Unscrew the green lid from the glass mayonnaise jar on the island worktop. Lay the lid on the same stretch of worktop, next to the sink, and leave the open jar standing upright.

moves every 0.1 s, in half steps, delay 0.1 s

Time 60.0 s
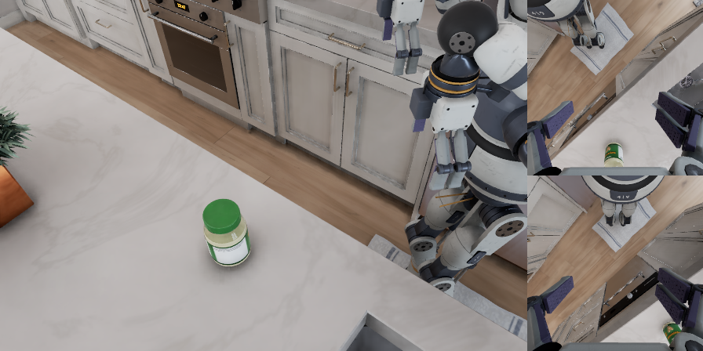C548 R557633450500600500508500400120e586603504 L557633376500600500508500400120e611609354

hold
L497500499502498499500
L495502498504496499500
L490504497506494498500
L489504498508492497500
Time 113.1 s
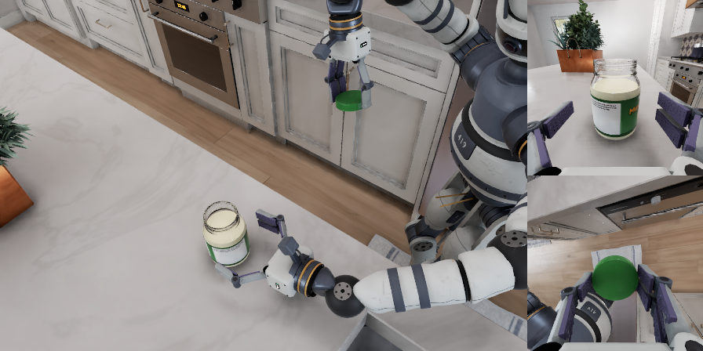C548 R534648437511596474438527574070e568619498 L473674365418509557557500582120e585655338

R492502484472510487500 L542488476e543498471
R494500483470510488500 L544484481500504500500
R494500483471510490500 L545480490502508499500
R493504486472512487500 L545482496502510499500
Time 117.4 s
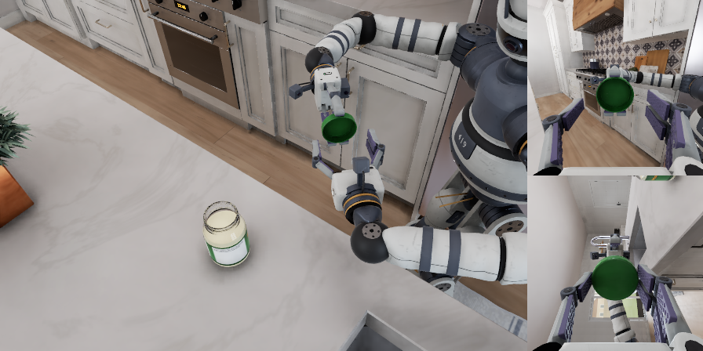C548 R524651418508500400500600500070e555663531 L525650405492500600600500508096e596645334

L497498527
L496498525
L498500522500500500497
L498500518
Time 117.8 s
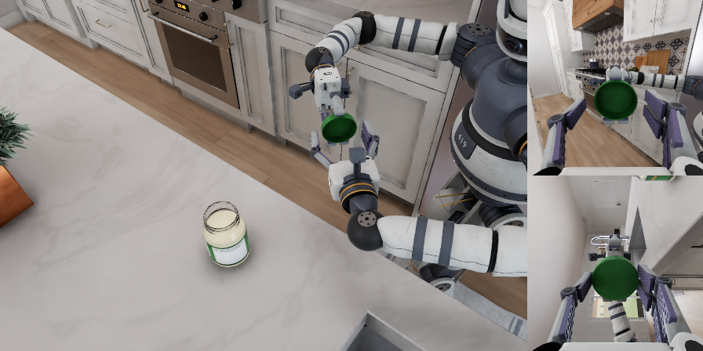C548 R524650418508500400500600500070e555663531 L525650410492500600600500508087e594644335

L499500513e497506499
L499500509
hold
hold
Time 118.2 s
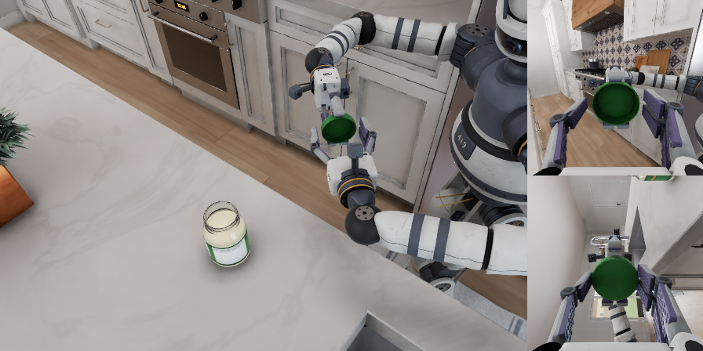C548 R524651418508500400500600500070e555664531 L524650413492500600600500508087e593645335

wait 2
L500500500500500500460
L500500500500500500460
L500500500500500500460
hold
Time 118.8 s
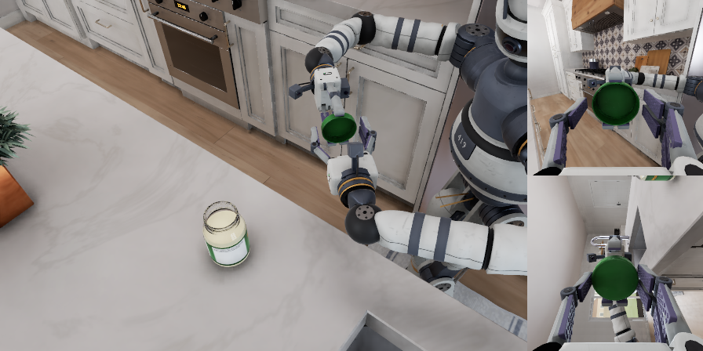C548 R524650418508500400500600500070e555664531 L524650413492500600600500508087e593645335

L500500500500500500460
L500500500500498500490
L500500500500498500490
L500500500500500500490
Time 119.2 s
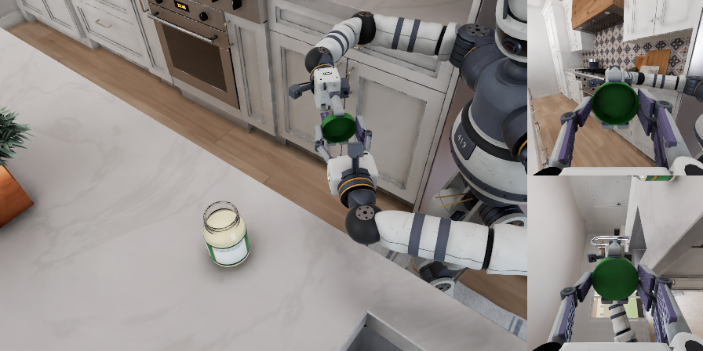C548 R524650418508500400500600500070e555664531 L524650413492500600600500508070e593645335

hold
hold
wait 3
R500500500500500500540
R500500500500500500540
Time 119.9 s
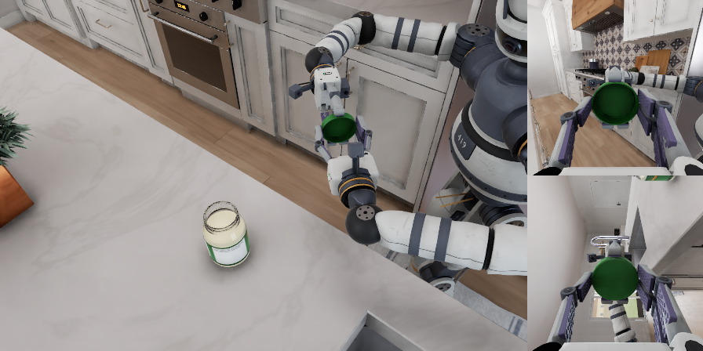C548 R524650418508500400500600500070e555664531 L524650413492500600600500508070e593645335

R500500500500500500540
R500500500500500500540
R500500500500500500525
hold
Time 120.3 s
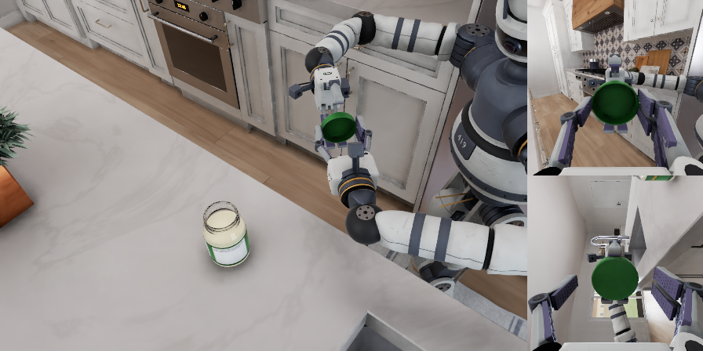C548 R524650418508500400500600500120e555664531 L524650413492500600600500508070e593645335

hold
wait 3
R501500504 L499500496
R503498509 L499500492
R504498518 L502500489
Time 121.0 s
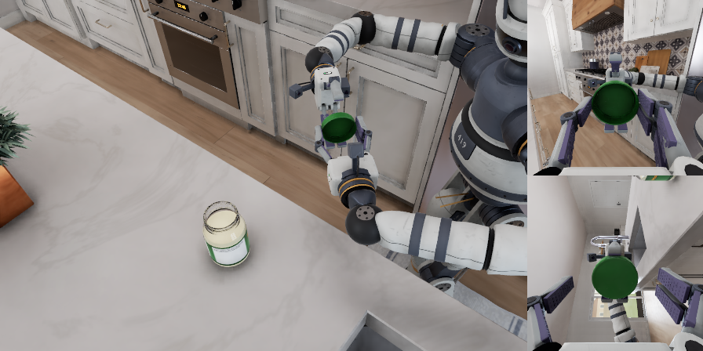C548 R525650418508500400500600500120e555664532 L524650412492500600600500508070e593645335

R505498524 L501498487
R505498530 L501498485
R506498532 L501498480
R506498534 L502498478
